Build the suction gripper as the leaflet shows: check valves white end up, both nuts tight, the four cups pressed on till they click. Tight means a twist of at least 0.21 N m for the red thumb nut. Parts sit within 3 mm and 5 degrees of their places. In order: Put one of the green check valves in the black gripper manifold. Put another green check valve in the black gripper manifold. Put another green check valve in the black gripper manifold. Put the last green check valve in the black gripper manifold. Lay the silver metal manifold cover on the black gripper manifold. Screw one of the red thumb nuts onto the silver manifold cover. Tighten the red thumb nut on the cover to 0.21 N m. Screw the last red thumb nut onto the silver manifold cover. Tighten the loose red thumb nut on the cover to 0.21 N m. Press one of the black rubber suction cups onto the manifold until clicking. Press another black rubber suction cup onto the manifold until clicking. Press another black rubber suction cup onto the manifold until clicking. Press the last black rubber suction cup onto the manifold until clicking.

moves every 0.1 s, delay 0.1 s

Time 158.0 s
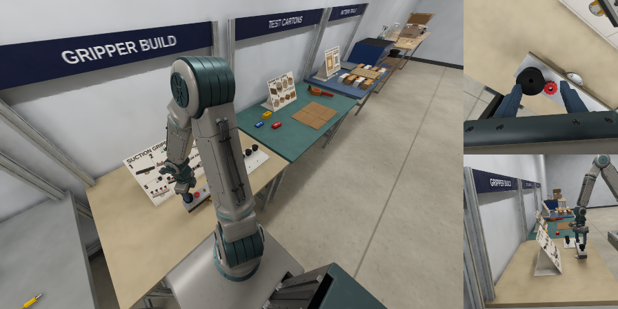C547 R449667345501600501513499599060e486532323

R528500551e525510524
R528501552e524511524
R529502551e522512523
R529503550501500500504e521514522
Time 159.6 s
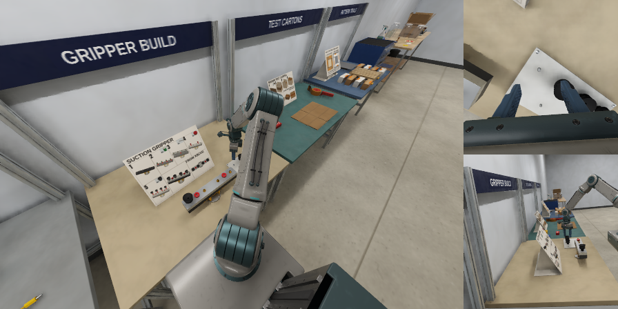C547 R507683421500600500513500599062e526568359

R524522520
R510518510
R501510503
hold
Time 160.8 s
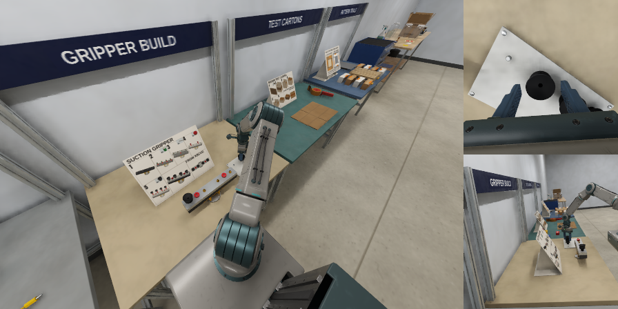C547 R515696428500600500513500599062e528579365

R500510500e502508503
R500505500e503505501
hold
hold
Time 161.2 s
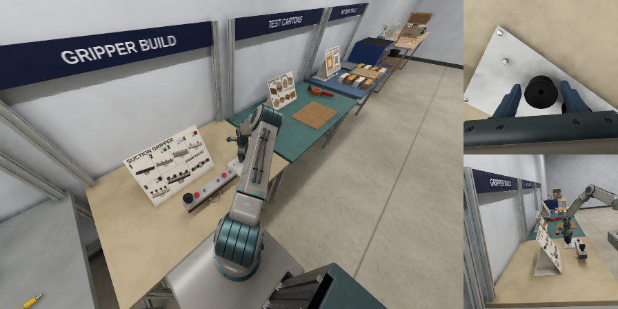C547 R515700428500600500513500599062e529581365

R500500500500500500460
R500500500500500500460
R500500500500500500460
R500500499500500500490
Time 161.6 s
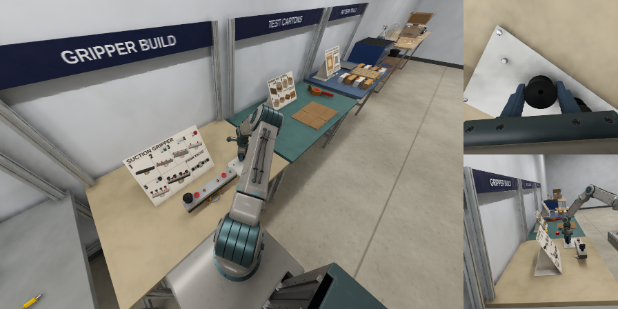C547 R515700428500600500513500599046e529581365

R500500499500500500490
R500500500500500500490
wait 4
R500492500
R498484498
R489474490
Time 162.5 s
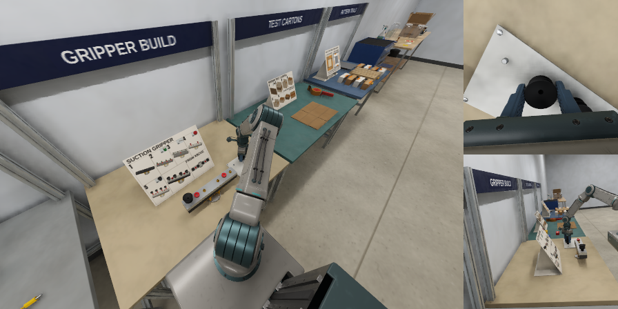C547 R515699428500600500513500599046e529581365

R479469481
R471465475
R467466470
R466467468
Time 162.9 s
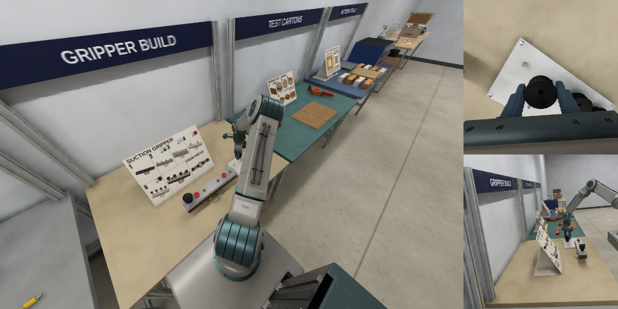C547 R508687422500600501513499599046e525568360

R466469467
R467472464
R467475461
R468479457
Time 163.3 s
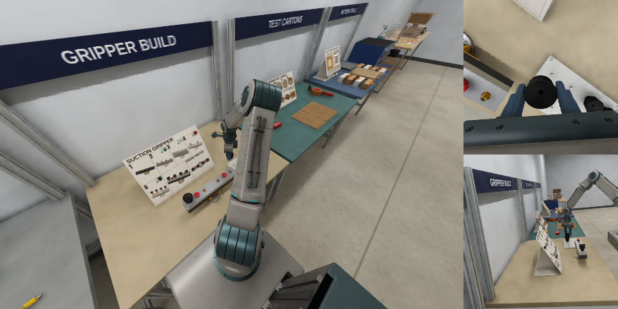C547 R492673406500600501513499599046e515550348

R470484455499500500500
R472488453e486478477
R473492452
R474495451
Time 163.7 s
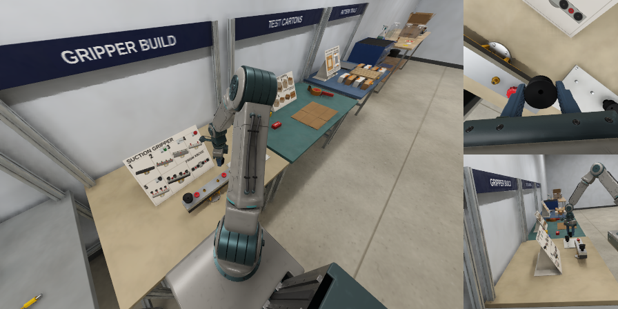C547 R480667387501600501513499599046e508540338

R474498450
R475499449
R476500450
R479502455
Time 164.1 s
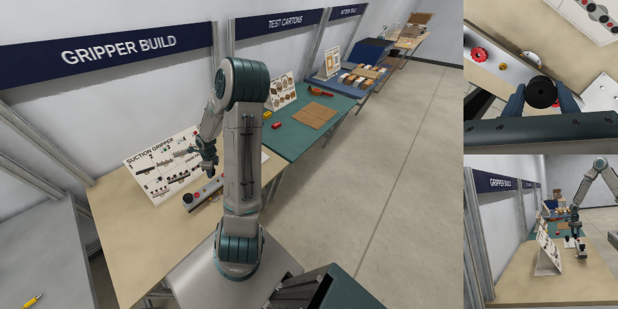C547 R469666367501600501513499599046e500534329

R482506464
R489511479
R496514492
R500510499
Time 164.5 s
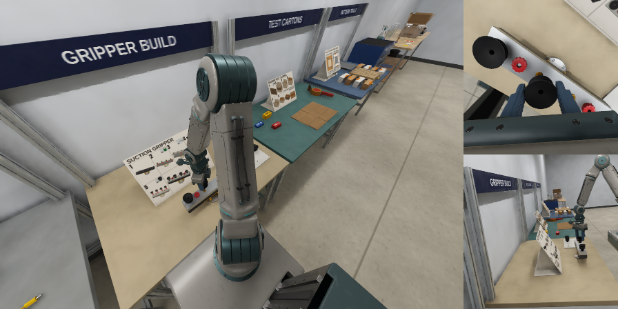C547 R463669354501600500513500599046e494534328

hold
hold
R500502501
R500505501
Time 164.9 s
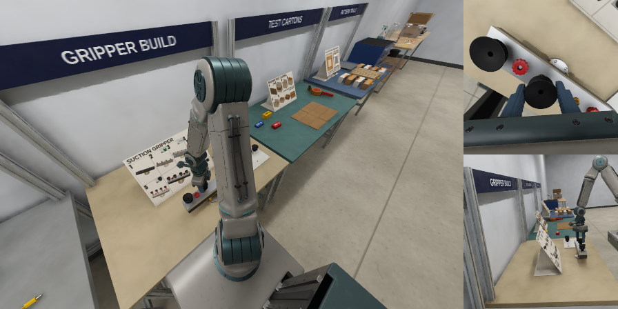C547 R463671354500600500513500599046e493534329

R499506501
R499506500
hold
hold
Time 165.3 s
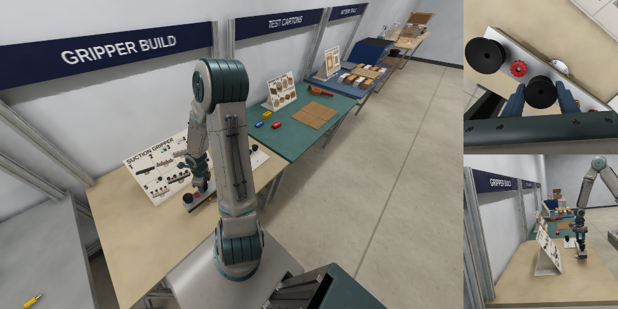C547 R462673354500600500513500599046e492536331

hold
R501502500
R500505500
R500507500
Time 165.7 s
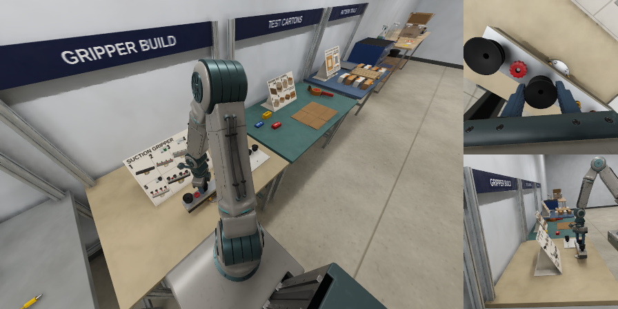C547 R462674354500600500513500599046e491536331

R500506500
R500505500
hold
hold
R500502500
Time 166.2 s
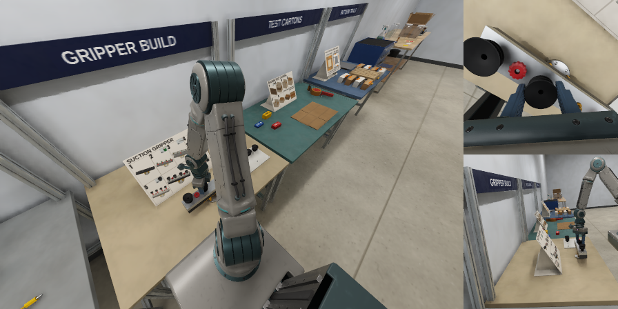C547 R462675355500600500513500599046e490536332

R500500500
R500499500
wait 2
R500499500500500500515
R500499500500500500514
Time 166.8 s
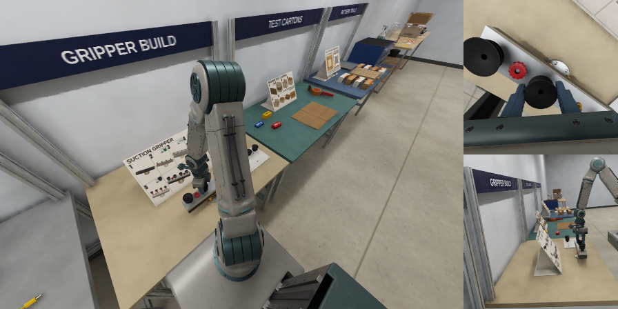C547 R462675354500600500513500599046e491536332

hold
hold
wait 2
R500493500
R501484502
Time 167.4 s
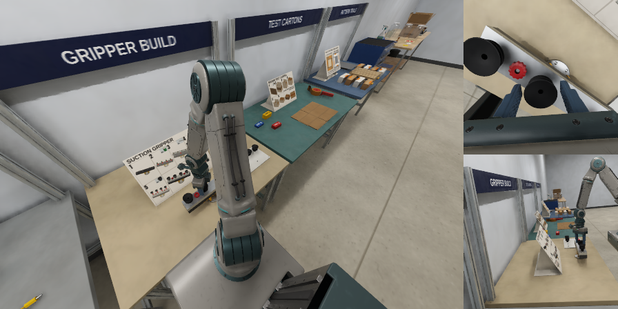C547 R462675354500600500513500599060e491536331

R508478513
R515478526
R522485539
R526493546
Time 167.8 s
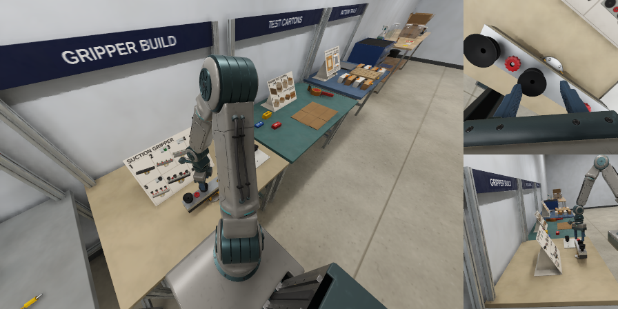C547 R465667360500600500513500599060e498533328

R528500548
R529502549500500500504e524516522
R529503548
R530504548
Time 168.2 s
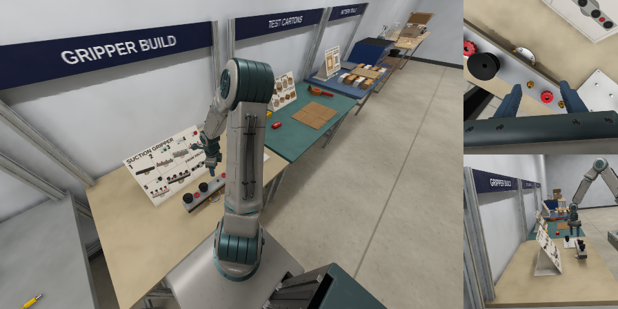C547 R477665379500600500513500599062e507538335

R530505548501500500497
R530507548
R532509546
R533511544
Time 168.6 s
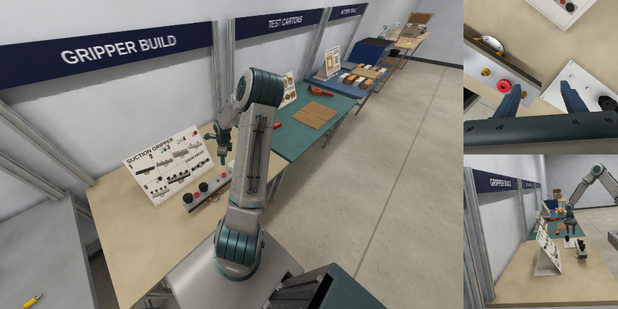C547 R491668401500600500513500599061e518548346

R534514543
R534516542
R535519539
R536520537500500499500
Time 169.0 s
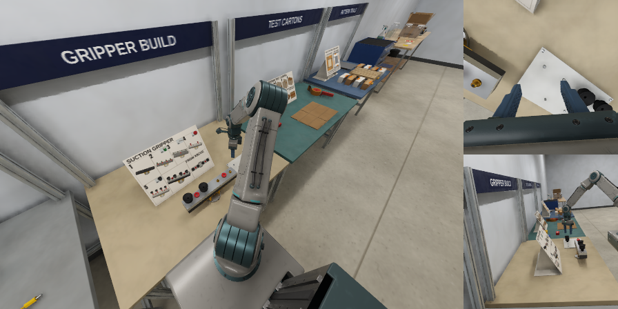C547 R503673416500600500513500599061e523557353

R537522536
R538523535e518540518
R537524534
R532523531
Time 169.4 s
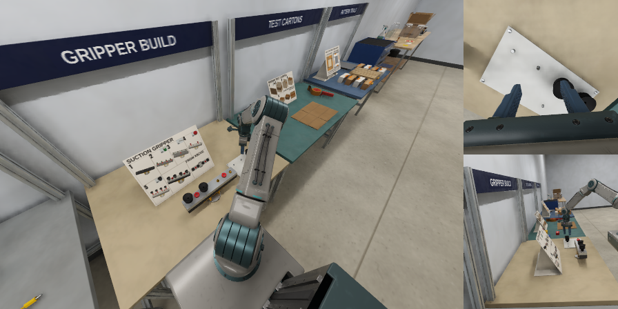C547 R519682431501600499513501599061e530573361

R521522520
R509518509
R502510502
hold
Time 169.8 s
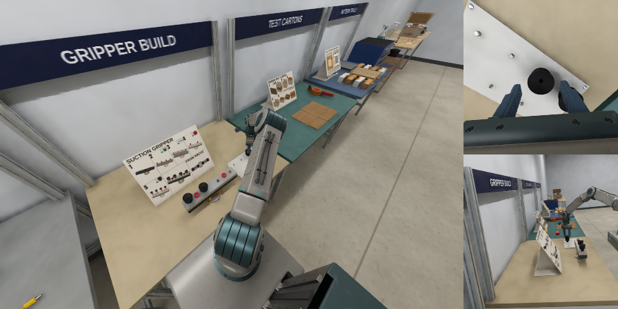C547 R528692440500600499513500599061e533587366

R499500500
hold
hold
hold
R500505499
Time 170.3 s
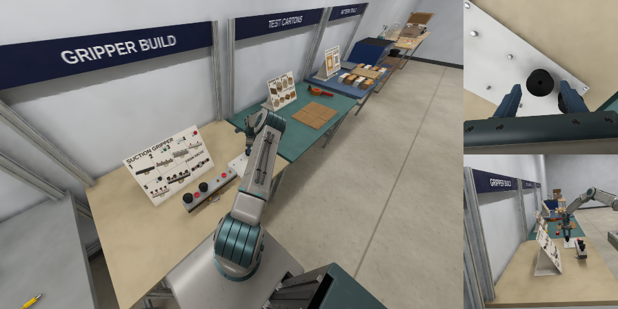C547 R528692440501600500513500599061e533587366

R500510499
R500515499
R500516499
R500514499
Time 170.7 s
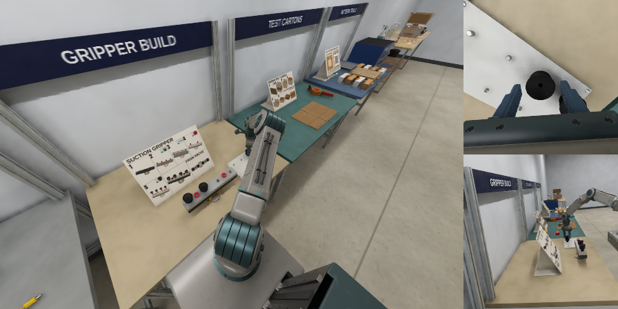C547 R528696440501600500513500599061e533590367

R500510500
R500506500
hold
hold
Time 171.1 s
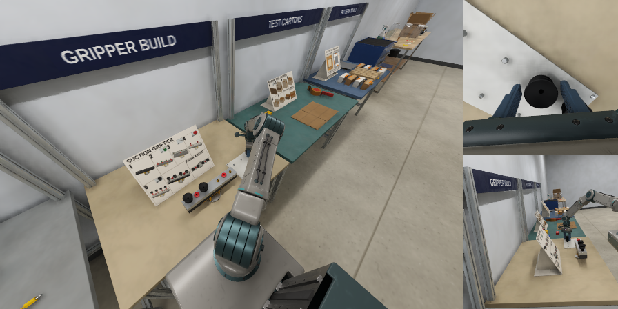C547 R528700440501600500513500599061e533592368

R500499500500501500460
R500499500500501500460
R500500500500500500460
R500500500500500500490
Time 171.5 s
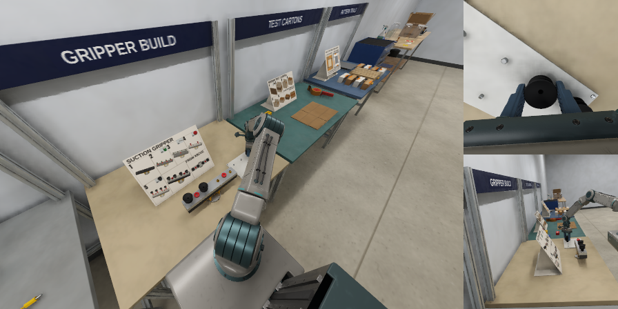C547 R528700440501600500514500599046e533592368

R500500500500500500490
R500500500500500500490
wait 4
R500492500
R499484499
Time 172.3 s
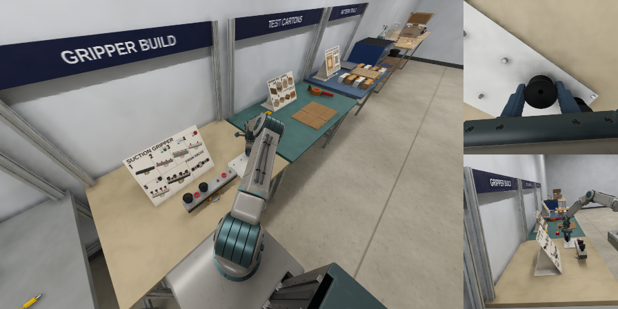C547 R528699440501600500514500599046e533591367

R495473493
R488467483
R480467472
R474474461
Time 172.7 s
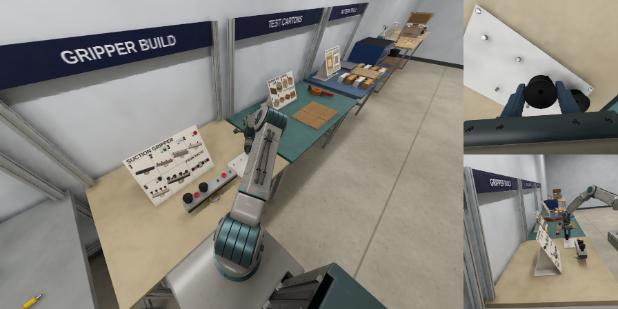C547 R525688436501600500514500599046e533582364

R471480456
R471481456e492461478
R470482456
R470482457
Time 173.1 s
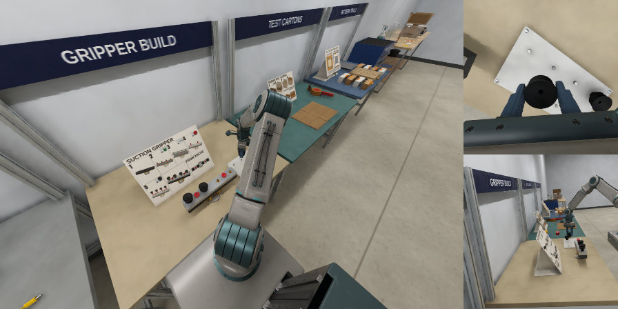C547 R512679416501600501514499599046e528560354

R469483457
R470482457
R470482456
R471482456
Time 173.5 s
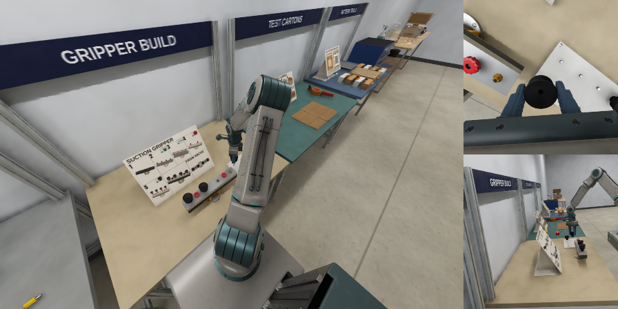C547 R501672400501600500514499599046e522550347

R470482457
R470482457
R469483456
R471488457
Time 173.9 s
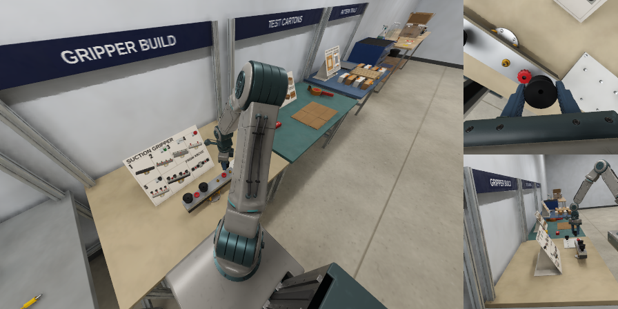C547 R488665382501600500514500599046e514539335

R477502466
R484515477
R492521488
R498518496
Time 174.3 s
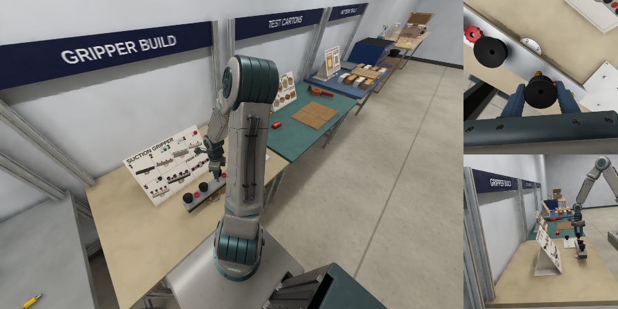C547 R479668369501600500514500599046e506535331

R500510499
hold
hold
hold
R501502500
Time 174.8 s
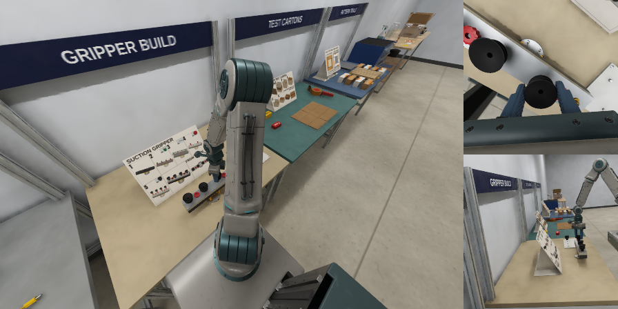C547 R479671369501600500514500599046e505537333

R501505500
R501507500
R500507501
hold
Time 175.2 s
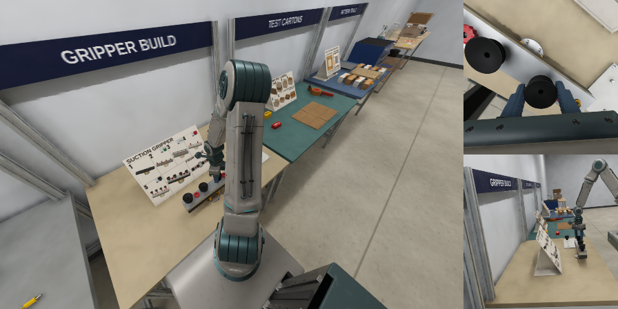C547 R480673369501600500514500599046e505538335

hold
R500500500501500500500
hold
hold
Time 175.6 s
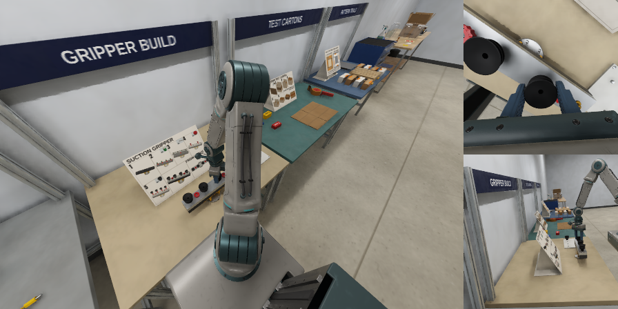C547 R479674369501600501514499599046e504538335

R500502500
R500504500
R500506500
R500505500
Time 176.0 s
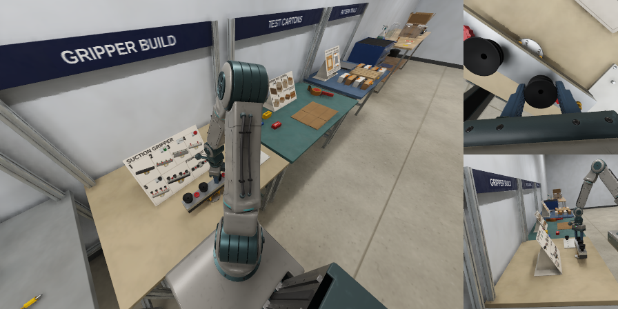C547 R479675369501600500514499599046e504538336

R500505500
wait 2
R500502500
R500500500
R500499500
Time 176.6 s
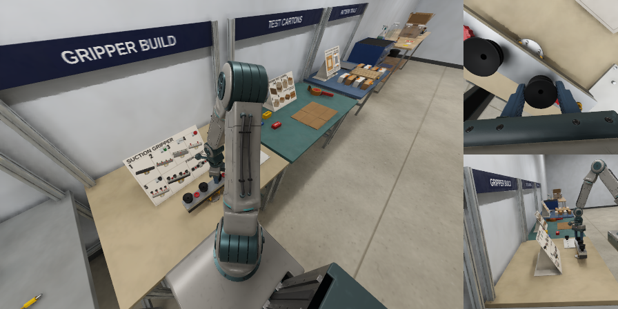C547 R479675369501600500514500599046e504539336

hold
hold
R500499500500500500514
hold
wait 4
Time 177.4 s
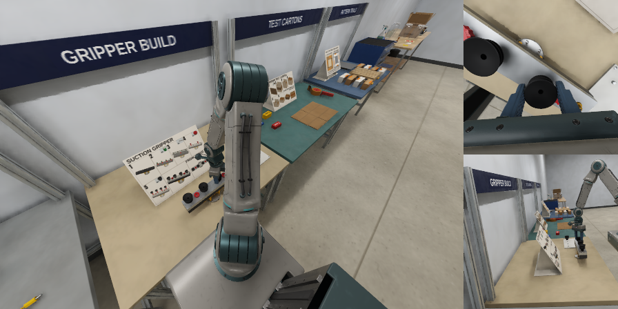C547 R479675369501600500514500599051e504539336

hold
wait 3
R500493500
R501485502
R507479511500502500500
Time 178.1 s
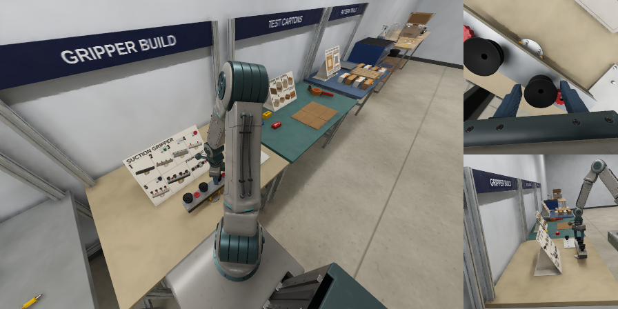C547 R479673369501600500514500599060e505537334

R514478523500505500500e519496493
R521485536500513500500
R527493544500522500500
R527500547500524500500
